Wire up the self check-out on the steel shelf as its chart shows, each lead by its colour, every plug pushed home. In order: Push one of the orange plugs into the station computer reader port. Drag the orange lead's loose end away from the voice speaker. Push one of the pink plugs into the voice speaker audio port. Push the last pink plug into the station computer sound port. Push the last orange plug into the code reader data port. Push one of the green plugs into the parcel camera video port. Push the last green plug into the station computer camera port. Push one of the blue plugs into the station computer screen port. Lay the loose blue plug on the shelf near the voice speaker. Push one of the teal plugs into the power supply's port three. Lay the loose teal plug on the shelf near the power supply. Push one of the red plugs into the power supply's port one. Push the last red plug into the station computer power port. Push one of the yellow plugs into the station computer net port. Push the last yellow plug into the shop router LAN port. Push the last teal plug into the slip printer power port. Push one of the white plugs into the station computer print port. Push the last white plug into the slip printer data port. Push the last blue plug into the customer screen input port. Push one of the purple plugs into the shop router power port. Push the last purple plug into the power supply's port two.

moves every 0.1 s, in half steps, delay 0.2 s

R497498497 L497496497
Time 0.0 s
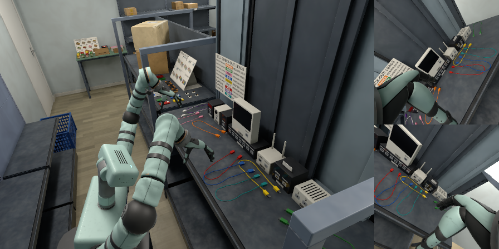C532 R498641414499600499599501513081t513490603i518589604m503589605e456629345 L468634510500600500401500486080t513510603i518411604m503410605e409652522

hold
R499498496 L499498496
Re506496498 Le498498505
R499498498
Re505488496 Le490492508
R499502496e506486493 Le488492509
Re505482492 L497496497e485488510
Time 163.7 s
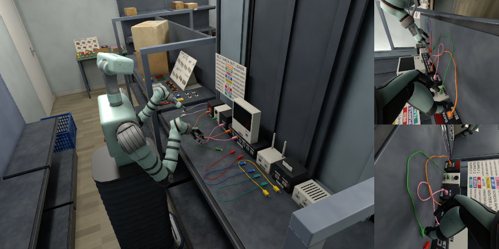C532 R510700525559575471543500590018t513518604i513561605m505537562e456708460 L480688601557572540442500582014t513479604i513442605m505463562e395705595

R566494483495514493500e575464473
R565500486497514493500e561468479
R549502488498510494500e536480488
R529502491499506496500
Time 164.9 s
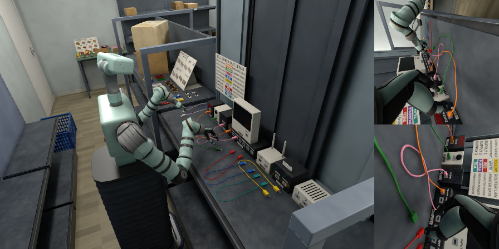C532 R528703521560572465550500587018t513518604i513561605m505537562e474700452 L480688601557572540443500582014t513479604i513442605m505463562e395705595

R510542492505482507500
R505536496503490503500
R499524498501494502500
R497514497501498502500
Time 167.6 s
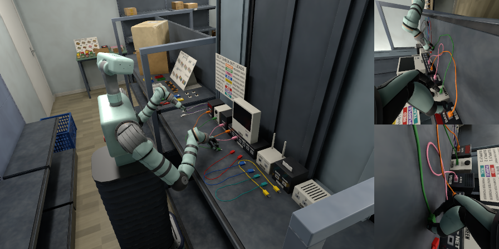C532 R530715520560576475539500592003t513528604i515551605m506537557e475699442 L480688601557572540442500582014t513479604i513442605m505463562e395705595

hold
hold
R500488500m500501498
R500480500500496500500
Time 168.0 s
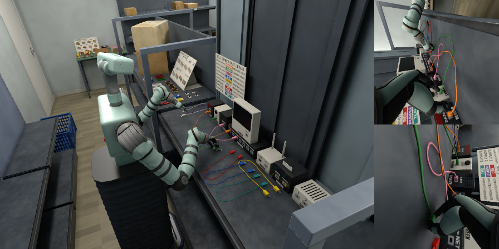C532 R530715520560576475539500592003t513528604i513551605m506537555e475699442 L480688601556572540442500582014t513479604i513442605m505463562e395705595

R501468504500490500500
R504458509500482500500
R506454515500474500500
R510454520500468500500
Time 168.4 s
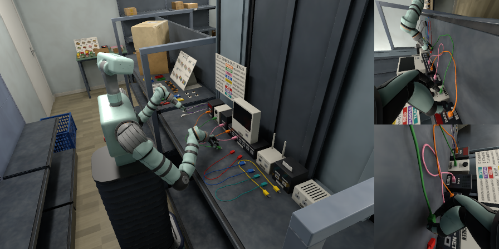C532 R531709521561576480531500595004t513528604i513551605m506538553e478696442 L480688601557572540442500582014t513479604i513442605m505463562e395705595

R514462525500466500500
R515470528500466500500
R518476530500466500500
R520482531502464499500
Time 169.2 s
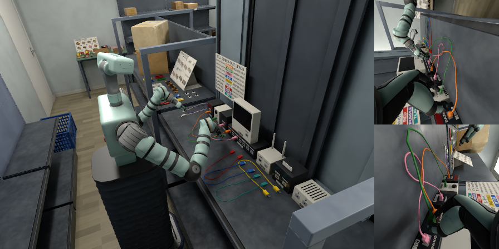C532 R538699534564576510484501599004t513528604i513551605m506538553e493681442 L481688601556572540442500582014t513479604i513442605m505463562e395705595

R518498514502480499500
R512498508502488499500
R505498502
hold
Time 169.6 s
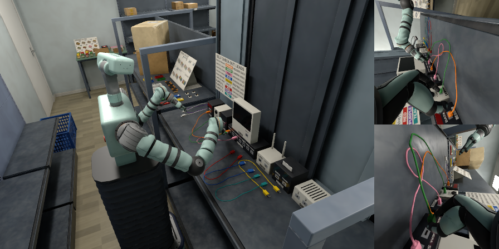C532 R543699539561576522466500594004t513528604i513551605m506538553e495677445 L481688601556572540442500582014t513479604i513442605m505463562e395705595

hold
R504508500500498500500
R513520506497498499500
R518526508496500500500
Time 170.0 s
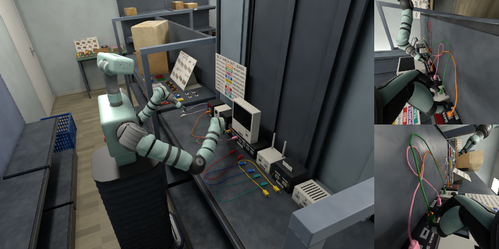C532 R544700539561576523465500594004t513528604i513551605m506538553e495677445 L480688601557572540442500582014t513479604i513442605m505463562e395705595

R519524510
R516514509
R511502506
R505498502
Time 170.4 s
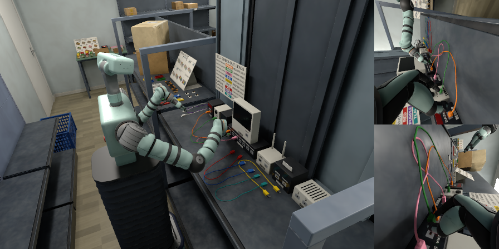C532 R549706542560577522464502593004t513528604i513551605m506538553e496677450 L481688601556572540442500582014t513479604i513442605m505463562e395705595

hold
hold
R501496497
R506498498
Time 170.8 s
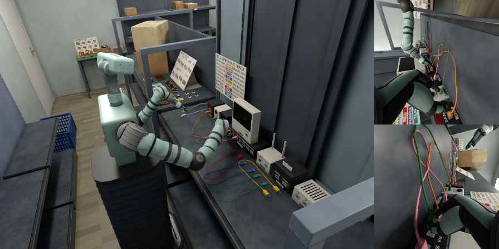C532 R550706542560577522464502593004t513528604i513551605m506538553e496676451 L480688601557572540442500582014t513479604i513442605m505463562e395705595

R509498501
R511496502
R510496503
R507496502
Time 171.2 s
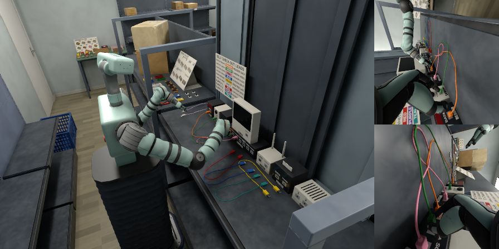C532 R552706543560577522464502593004t514528604i513551605m506538553e496676452 L481688601556572540442500582014t513479604i513442605m505463562e395705595

R506498500
hold
hold
R510498498500498500500t501522491i504478490
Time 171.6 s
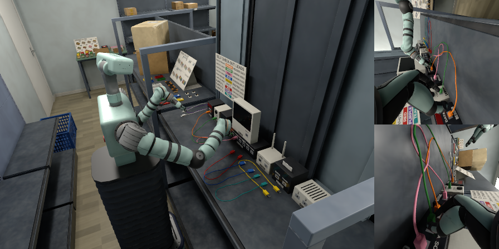C532 R552706543560577522464502593004t515528604i513551605m506538553e496675453 L480688601557572540442500582014t513479604i513442605m505463562e395705595

R515498501t501524490i504476489
R520500501499498498500t501525489
R522500500
R517500500500500500500t499524490i504475488
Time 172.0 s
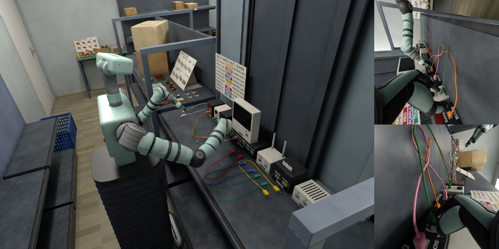C532 R554706544560577523462502593003t516529604i514551605m506538553e497674455 L480688601557572540442500582014t513479604i513442605m505463562e395705595

hold
hold
R510500498t498518493i503481492
R507500495t499506498i501493498
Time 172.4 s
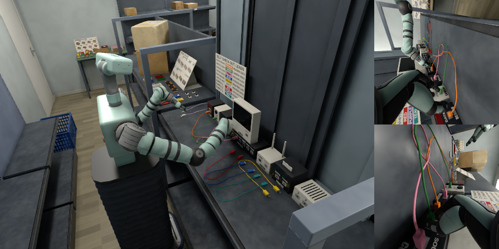C532 R555706544560577523462502592003t517529604i513551605m506538553e497674456 L480688601557572540442500582014t513479604i513442605m505463562e395705595

R505500496t500499500i501500500
Ri500501500
R503498497t500498500i500501500
Rt500498500i500501500
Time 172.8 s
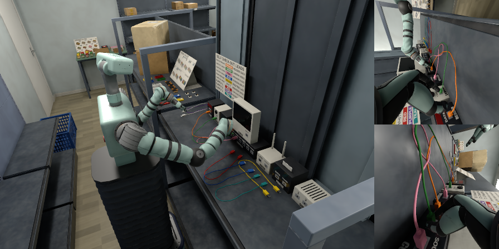C532 R555706544560577523462502593005t517527604i514553606m506538553e497674455 L481688601556572540442500582014t513479604i513442605m505463562e395705595

Rt499494500i500504500m500500501
Rt498494500i500505499m500499505
R494494496t497495500m500498506
R492490495i499501500m500499506
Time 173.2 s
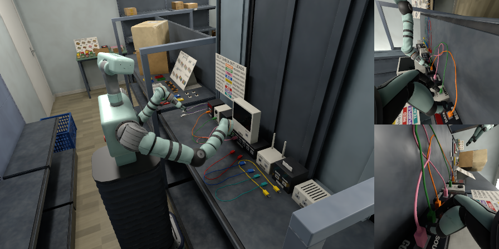C532 R555706543560577522462502593012t516523604i513557605m506538554e497674455 L481688601557572540442500582014t513479604i513442605m505463562e395705595

R485484493m500500505
R476478492t499500500
R467466491503500501500
R463456488503502501500m500500501
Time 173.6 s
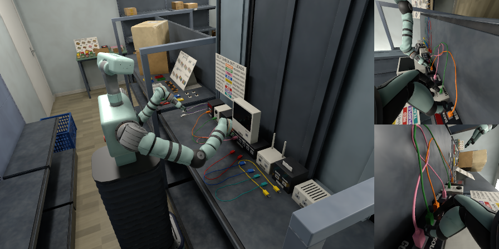C532 R552703542560577522463502593014t514521604i513558605m506536561e497674452 L481688601556572540443500582014t513479604i513442605m505463562e395705595

R468460489
R476470492503502501500
R486484497
R495494498
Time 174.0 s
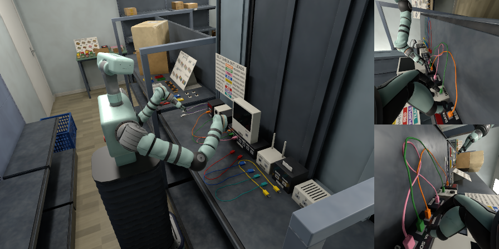C532 R545695540560576523464500593014t513521604i513558605m506536562e497673446 L480688601557572540443500582014t513479604i513442605m505463562e395705595

hold
hold
R501494485t499496501i500503500
R503492469499502498500i500504500
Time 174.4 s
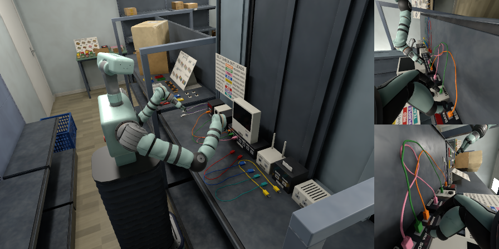C532 R545695540560577523464500593014t513521604i513558605m506536562e497673446 L481688601556572540443500582014t513479604i513442605m505463562e395705595

R507492446500504496500
R512492425t500498500
R514492409501504497500
R514494403502506495500
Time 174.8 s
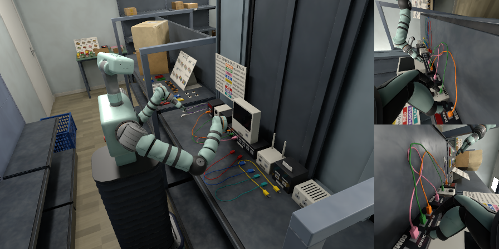C532 R547694529562575522466501594019t513517605i513562605m506536562e496673436 L480688601557572540443500582014t513479604i513442605m505463562e395705595

R516498402502504495500
R519502403500504496500
R519508405500506496500
R518514407500506496500
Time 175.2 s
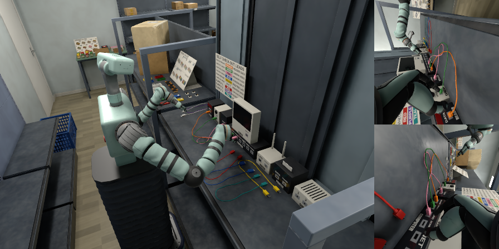C532 R551694508565573521469500595020t513517605i513562605m506536562e491672419 L481688601557572540443500582014t513479604i513442605m505463562e395705595

R516520413501504497500e464506451
R512520420501504497500
R510516441
R505514464499502498500
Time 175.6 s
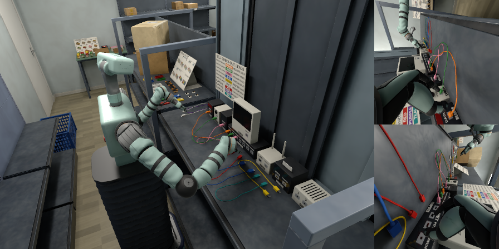C532 R555698488568571519473500596020t513516605i513562605m506536562e483673408 L481688601557572540443500582014t513479604i513442605m505463562e395705595

R502508482499502498500
hold
hold
hold
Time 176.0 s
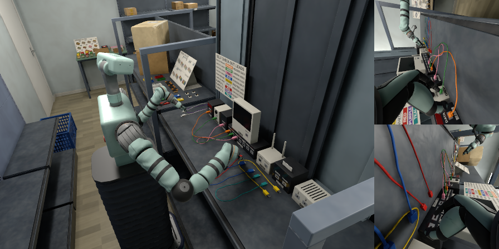C532 R556701483569570519474500596020t513516605i513562605m506536562e481673405 L481688601556572540442500582014t513479604i513442605m505463562e395705595

R498496501
hold
R496496501
R497496503
hold
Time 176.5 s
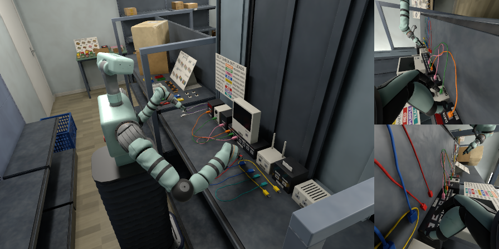C532 R556700484569570518474500596020t513516605i513562605m506536562e481673405 L481688601556572540443500582014t513479604i513442605m505463562e395705595

R498496501
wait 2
R500508500500498500500
R505522502500496500500
R510536503500494500500
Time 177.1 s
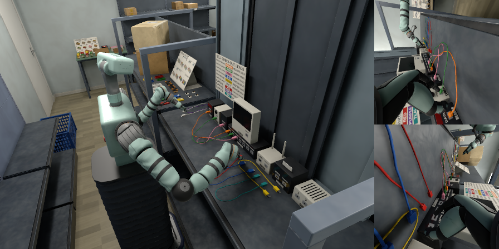C532 R557700484569570519474500596020t513516605i513562605m506536562e481673406 L481688601556572540442500582014t513479604i513442605m505463562e395705595

R511546502500494500500
R507542502499496498500
R500534500499498498500
R496524500
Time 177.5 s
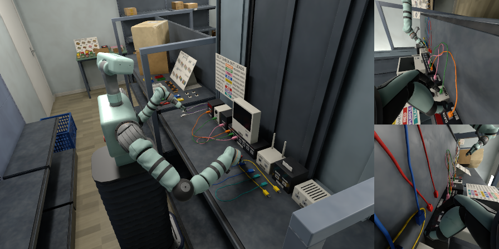C532 R559710484568570521470500595020t513516605i513562605m506536562e481678410 L481688601556572540442500582014t513479604i513442605m505463562e395705595

R496514500
hold
R498498501
Rt500504500i500497500
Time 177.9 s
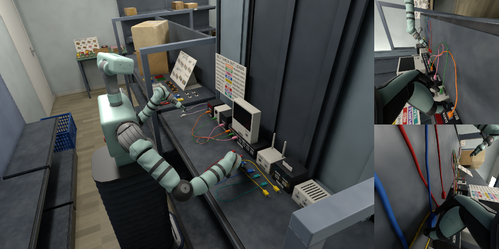C532 R559715484568570522469501595020t513516605i512562605m506536562e480680411 L480688601556572540442500582014t513479604i513442605m505463562e395705595

Rt500506500i500495500
Rt500506500i500495500
Rt500506500i500494500
Rt500505500i500494500
Rt500505500i501494500
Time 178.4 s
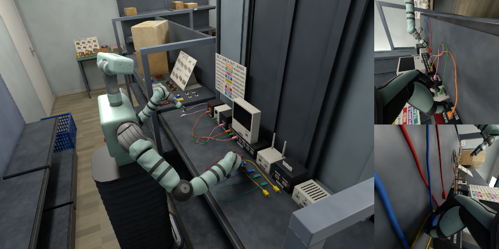C532 R559715485568570522469501595012t513522605i513557605m506536562e480680411 L481688601556572540442500582014t513479604i513442605m505463562e395705595

Rt500503500
Rt500506498i501493498
Rt501512496i502488496m500500498
Rt501517494i502484494m500500497
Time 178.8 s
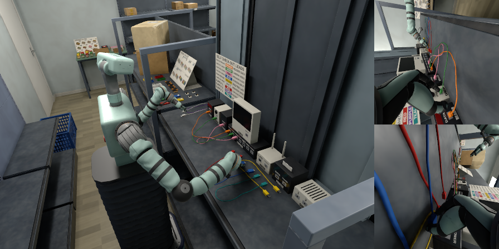C532 R559715485568570522469501595008t513524605i513554606m506536562e480680411 L481688601556572540442500582014t513479604i513442605m505463562e395705595

hold
Rt502517494i503484494m500500497
Ri503484494m500500497
hold
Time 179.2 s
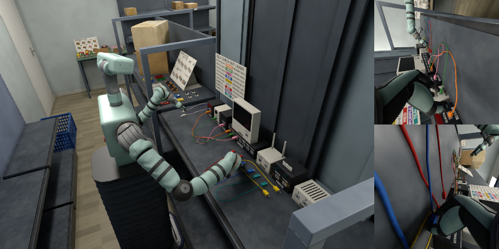C532 R559715484568570522469501595006t513526604i513553605m506537559e480680411 L481688601556572540442500582014t513479604i513442605m505463562e395705595

hold
Rt502516495m500500497
hold
hold
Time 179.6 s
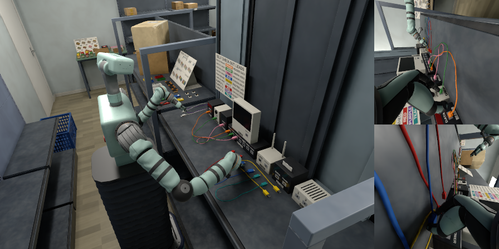C532 R559715484568570522469501595006t513526604i514553605m506537556e480680411 L481688601556572540442500582014t513479604i513442605m505463562e395705595

R498490501
R498482505m500501499
R493468515
R488454526
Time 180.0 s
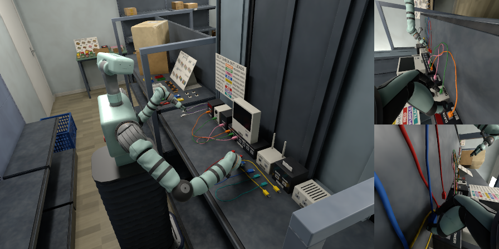C532 R559714485568570522469501595006t513526604i513553605m506537554e481679411 L481688601556572540442500582014t513479604i513442605m505463562e395705595

R481450539503498501500
R476450554
R474458566500496500500
R472466573
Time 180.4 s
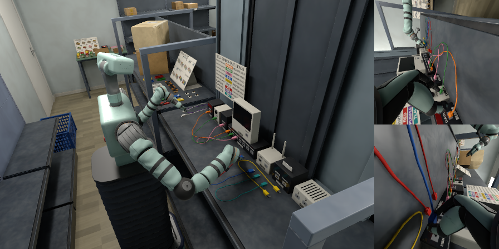C532 R556704494568570523468500595007t513526604i513553605m506538553e484676412 L481688601556572540442500582014t513479604i513442605m505463562e395705595

R473476576500498500500t503517494m500500499
R476484578500496500500
R485492572
R494496562
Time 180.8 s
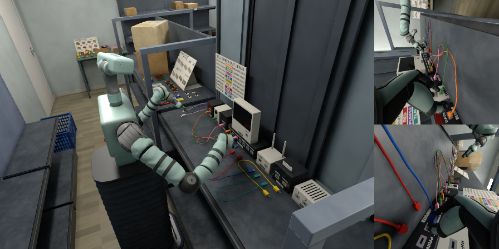C532 R551699508567570524467500594007t513526604i513553605m506538553e489676421 L481688601556572540442500582014t513479604i513442605m505463562e395705595

R499500543502498499500
R502500527
R501498513500498500500
hold
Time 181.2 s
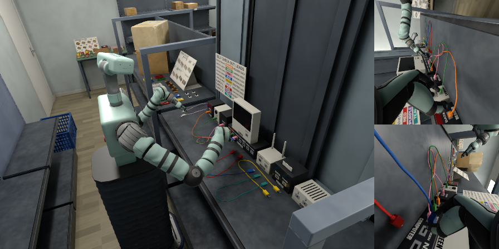C532 R550699520567570525465500594007t513526604i513553605m506538552e492677429 L481688601556572540442500582014t513479604i513442605m505463562e395705595

hold
hold
hold
R497498499
R499498496
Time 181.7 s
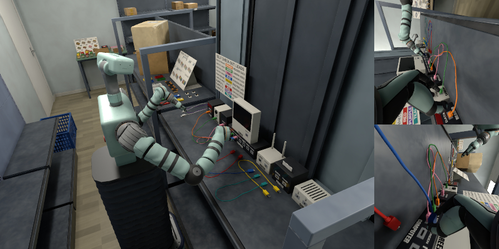C532 R550699521567570525464500593007t513526604i513553605m506538552e492676430 L480688601556572540442500582014t513479604i513442605m505463562e395705595

hold
hold
hold
hold
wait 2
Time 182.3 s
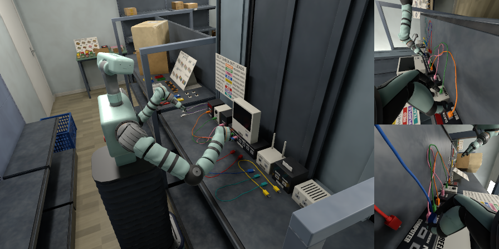C532 R551699521567570525464500593007t513526604i513553605m506538552e492677429 L481688601556572540442500582014t513479604i513442605m505463562e395705595

R503504501
R510514503499498498500
R515524505500498496500
R519528506500498494500
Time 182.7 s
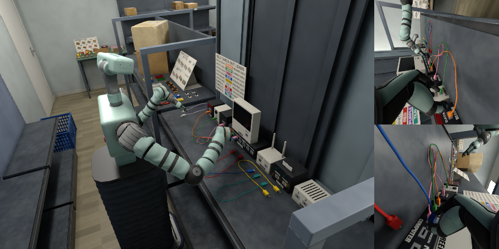C532 R552701521567570526464501593007t513526604i513553605m506538552e492677430 L480688601556572540442500582014t513479604i513442605m505463562e395705595

R519522506
R517512506499498498500
R513504506
R508500503
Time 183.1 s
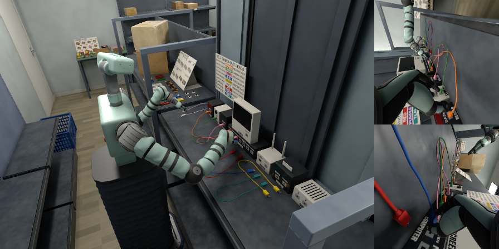C532 R556706523568568526462502593007t514526604i513553605m506538552e493678434 L481688601556572540442500582014t513479604i513442605m505463562e395705595

R503498501
hold
hold
R500496500t503516495
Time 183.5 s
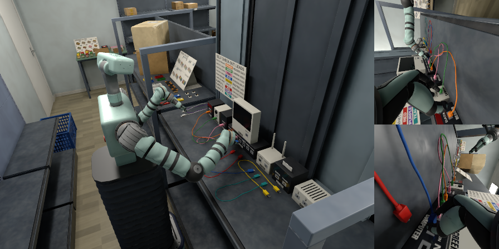C532 R558707524568568527462502593007t514526604i513553605m506538552e493678435 L481688601556572540442500582014t513479604i513442605m505463562e395705595

R504496500
R509496501
R512496504
R510496505
R510496503
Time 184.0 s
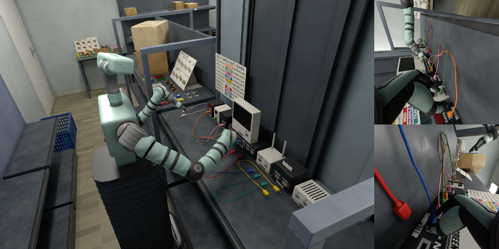C532 R560707524568568527462502593007t516526604i513553605m506538552e494678437 L480688601556572540442500582014t513479604i513442605m505463562e395705595

hold
Rt499516495
hold
hold
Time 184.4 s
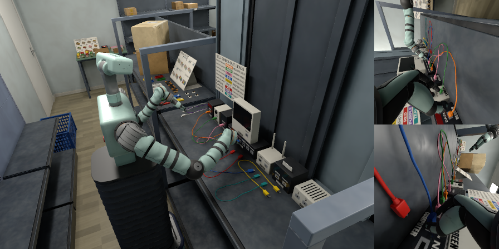C532 R560707524568568527462502592006t517526604i514553605m506538552e494677438 L480688601557572540443500582014t513479604i513442605m505463562e395705595

R511498502t498519493i502481493
R517498504t499525489i504476489
R519498506500498500500t499525489i504475488
R517498504
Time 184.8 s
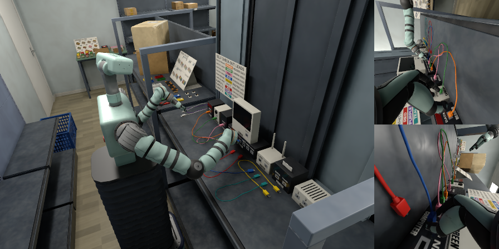C532 R562707525568568527462502592002t516529603i513551605m506538552e495677440 L480688601557572540442500582014t513479604i513442605m505463562e395705595

R515498501501498497500i505476489
R515498499t498523490
R515500501
R517498500500502500500
